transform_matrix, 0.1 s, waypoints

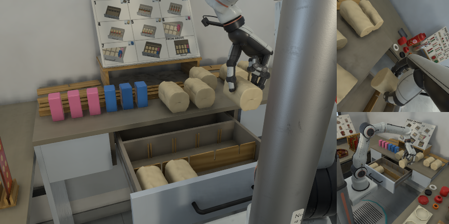R 512 -190 238, -27 21 -94, 0 -98 -21, 58, tips 22 24 177, 34 103 178, 9 104 178, -14 59 85, -30 57 77. Base. Camera -231 335 583, 85 -30 -44, -34 -94 -1
matrix: 0.964 -0.002 -0.267 0.512 0.056 -0.977 0.207 -0.190 -0.261 -0.214 -0.941 0.238; gripper: 0.058; thumb: 0.022 0.024 0.177; index: 0.034 0.103 0.178; middle: 0.009 0.104 0.178; ring: -0.014 0.059 0.085; little: -0.030 0.057 0.077
base: 0.000 0.000 0.000

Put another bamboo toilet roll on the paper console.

matrix: 0.966 0.002 -0.257 0.545 0.055 -0.979 0.198 -0.200 -0.251 -0.205 -0.946 0.236; gripper: 0.043; thumb: 0.022 0.028 0.176; index: 0.033 0.100 0.177; middle: 0.009 0.101 0.178; ring: -0.014 0.058 0.089; little: -0.030 0.056 0.080
